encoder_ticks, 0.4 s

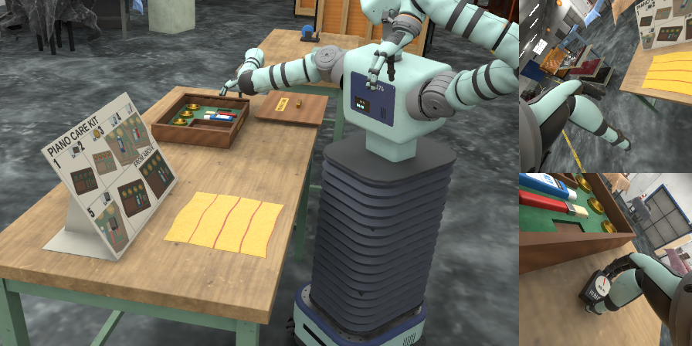R joints 59 51 123 89 17 -135 -53, 180 -712 24, 0 0 -100, 93 -36 0, 51, tips 12 3 105, 18 67 105, 3 68 105. L joints 153 95 -95 122 -118 119 -151, 379 267 403, 1 -1 -100, -97 -26 -1, 81, tips 13 10 103, 18 -89 104, 3 -90 105. Torso joints 220. Base. Camera 1252 1041 725, -51 -73 -45, -83 56 4
2718,2631,3450,3062,2245,507,1443,51,12,3,105,18,67,105,3,68,105,3790,3132,965,3434,710,3400,330,81,13,10,103,18,-89,104,3,-90,105,220,0,0,2048

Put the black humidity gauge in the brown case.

2786,2672,3400,3082,2213,454,1474,37,13,17,105,17,57,104,3,64,105,3790,3132,965,3435,710,3400,330,81,13,10,103,18,-89,104,3,-90,105,220,0,0,2048
